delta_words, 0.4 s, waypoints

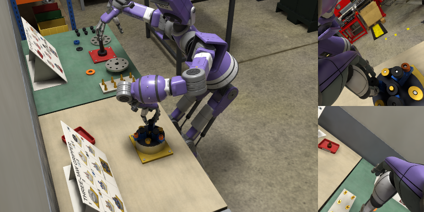R -267 878 1648, 0 100 0, -90 0 -43, 96, tips 15 -12 123, 21 106 124, 4 106 125, -13 107 122. L -63 1087 1214, 0 100 0, -87 0 -50, 24, tips 17 -27 125, 24 -66 125, 6 -65 125, -10 -43 56. Base. Camera 1211, -1 64 77, 100 2 0

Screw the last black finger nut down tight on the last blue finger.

R right 0 L up 1 ccw 54 open 8t499504500i499496500m500495500r500502507 B500500500
